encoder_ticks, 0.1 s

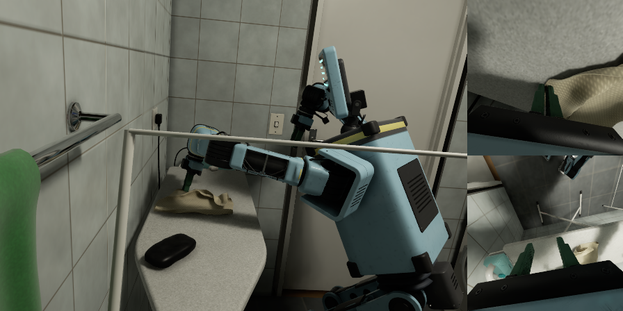R joints 153 22 -79 115 -66 88 -128, 366 -12 1097, 18 18 -97, -71 70 0, 46. L joints 134 40 -107 78 87 -88 102, 626 333 895, 9 24 -97, -90 44 3, 5. Torso joints 343. Camera -317 1166 1374, 63 -74 -25, -74 -66 9
3787,2304,1144,3357,1301,3046,588,46,3573,2498,830,2939,3038,1049,3203,5,343

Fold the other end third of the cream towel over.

3787,2303,1144,3357,1301,3047,588,46,3572,2502,829,2942,3041,1046,3203,4,343
